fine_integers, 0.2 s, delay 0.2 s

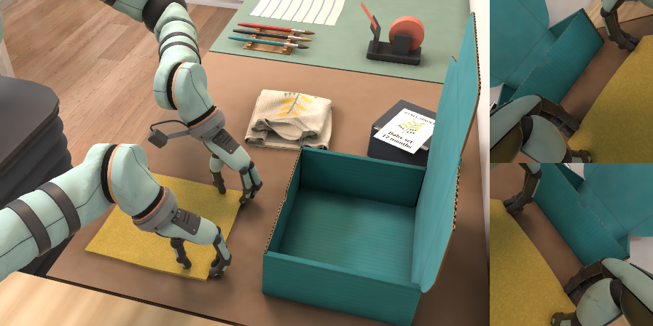R 517 -97 14, 0 0 -100, 98 17 0, 27, tips 12 20 104, 18 60 105, 3 59 105. L 516 65 14, 0 0 -100, -98 18 0, 28, tips 12 -19 105, 18 -60 106, 4 -60 105. Base. Camera 732 -590 642, -22 74 -63, 96 29 0
51675,-9692,1359,-20193,-24063,25,2732,1240,1968,10425,1779,5993,10510,350,5928,10534,51615,6545,1420,20157,-24073,-6,2813,1214,-1898,10452,1752,-5969,10567,355,-5974,10545,0,0,0

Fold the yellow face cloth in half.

51683,-9739,1016,-20188,-24061,34,2528,1246,2091,10414,1779,5794,10510,350,5629,10534,51661,6554,1055,20148,-24068,-16,2381,1312,-2195,10442,1750,-5558,10541,355,-5672,10542,-5,-14,-1
